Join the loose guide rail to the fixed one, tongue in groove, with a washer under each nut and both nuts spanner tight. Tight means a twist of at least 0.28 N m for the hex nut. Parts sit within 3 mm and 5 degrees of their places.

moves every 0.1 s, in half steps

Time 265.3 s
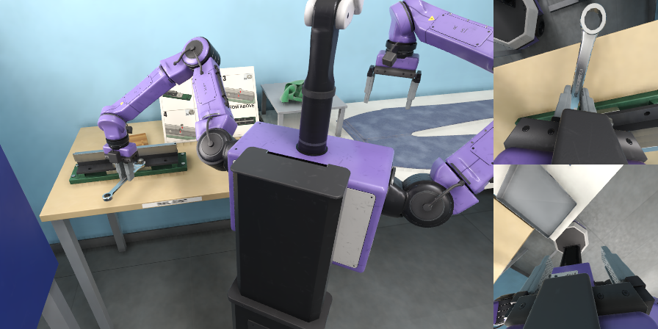C535 R593597458500600500590500457094e638564391 L396674486500600499404501528020e467575496

L500496487502498499500
R497498499 L498498492
R498500501
hold
hold
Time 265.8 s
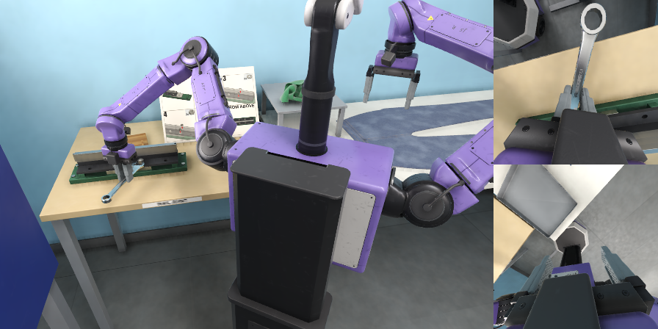C535 R593597458500600500590500457094e638564391 L396674484501600499404501527020e466574495

L508498498500494500500
L515498499500490500500
R501500497 L516498505
R502500499 L508498512
L502498517
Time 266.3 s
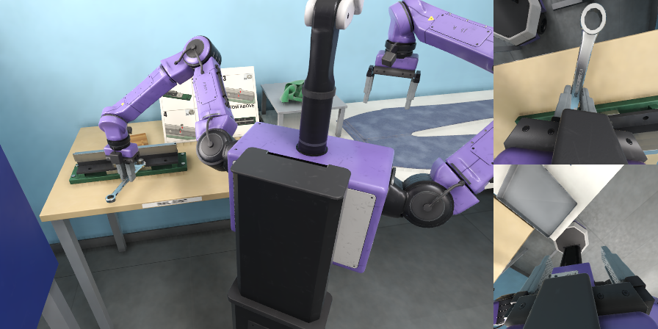C535 R593597458500600500590500457094e638564391 L398674485501600499403501523020e468574495

L498498519
L497500521500502500500
L496500522500504500500
R501500502 L494500523501506502500
L490500525503508501500
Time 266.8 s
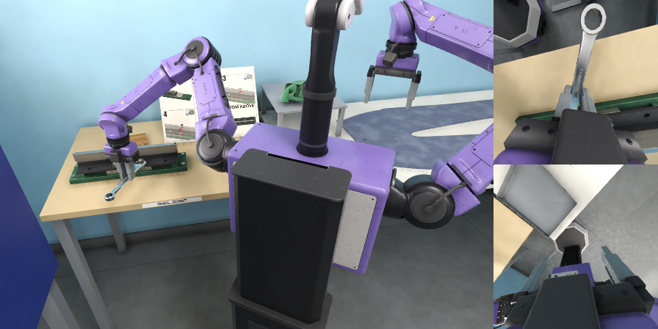C535 R593596457500600500590500457094e638564391 L397674486501600497403502525020e468575495

R501502506 L491500527503508501500
L492500529504508500500
hold
L498502528
hold
hold
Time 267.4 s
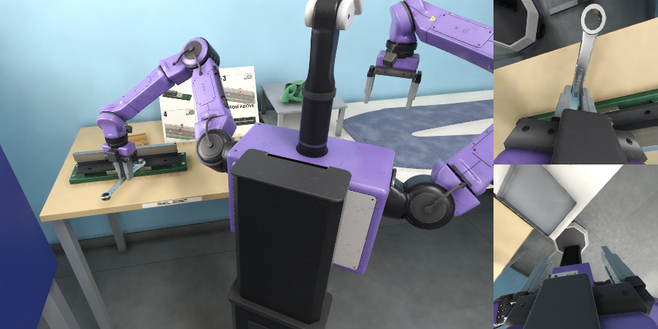C535 R593596456500600500590500457094e638564391 L395674486501600496405502530020e467575496

L504498512505496502500
L506494499505492502500
L507494487
L504492482504494500500
L503494483
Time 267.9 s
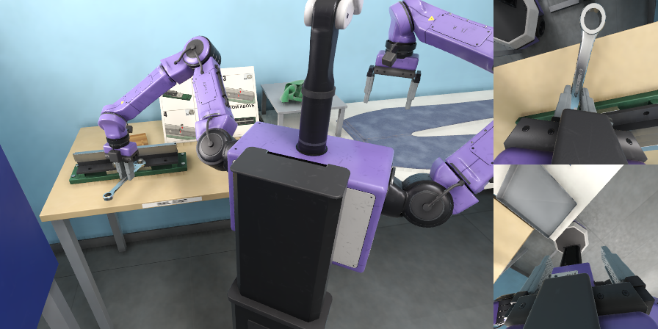C535 R593597458500600500590500457094e638564391 L396673486500600498404501527020e467574495

R499498498 L501496484
L498498492
hold
hold
L508498503500494500500
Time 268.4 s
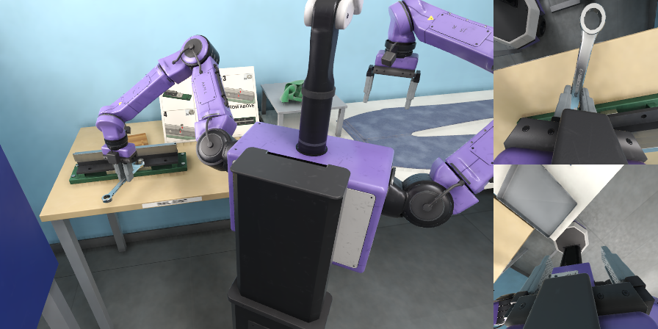C535 R593597458500600500590500457094e638564391 L396673483501600499403501526020e466573494

L514498506500490500500
R501500497 L515498512500490500500
L508498516e514506506
L502498517
L497498520500502500500
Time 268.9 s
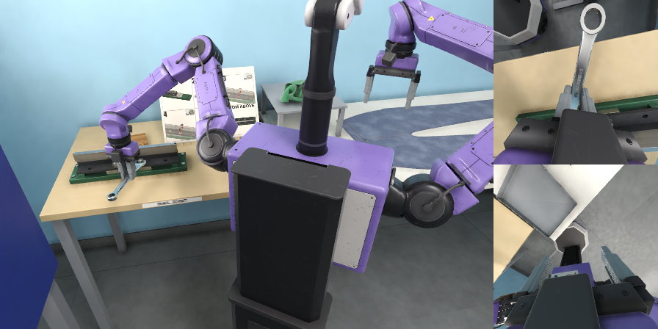C535 R593597458500600500590500457094e638564391 L398673485501600499402501521020e469574495

L497498520500504500500
L495500525501506502500
L494502528503506501500
R501502506 L493502530504508500500
L494502532504508500500
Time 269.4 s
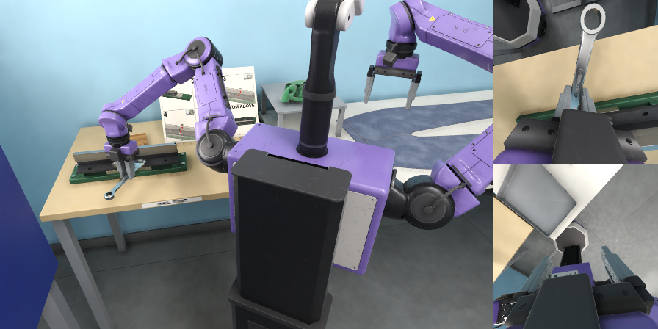C535 R593596457500600500590500457094e638564391 L397673486501600496403502525020e468575495

R502502508 L494502532504508500500
hold
hold
hold
L506502517507496501500
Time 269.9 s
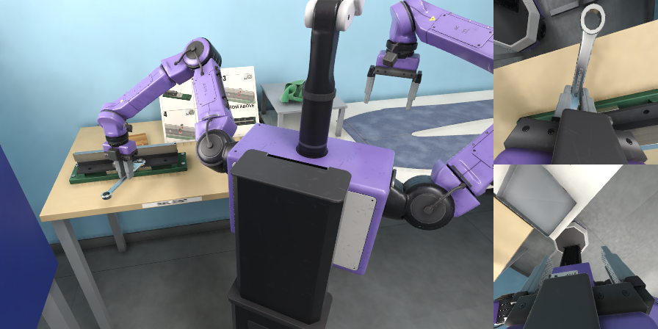C535 R593596456500600500590500457094e638564391 L396673486501600495404502529020e468575496

L510500502507492501500
L508500494
R502502508 L503498485
hold
R500500500 L500496487
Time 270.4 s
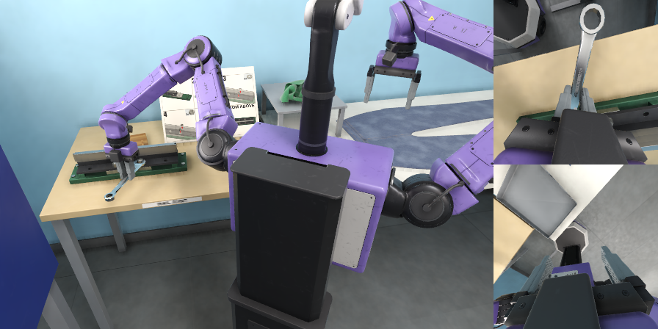C535 R593597458500600500590500457094e638564391 L397673485500600498403501526020e468574495

L498498492
R498500501 L497498495500498500500
L499500498
L500498500
L503498501
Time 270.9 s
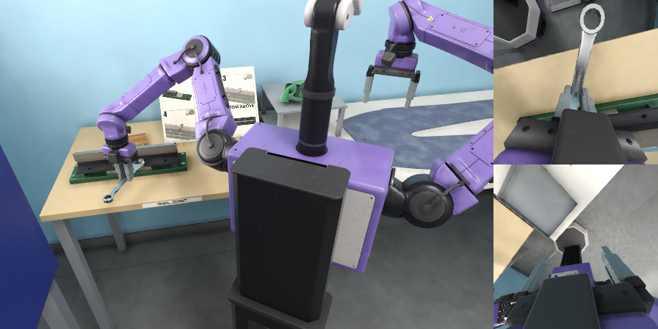C535 R593597458500600500590500457094e638564391 L396673484500600498403501525020e467573494

L510500502500494500500
R504500498 L519504502500486500500
L525506501498480501500
R502500499 L525504501498478501500
L518502500e515506508
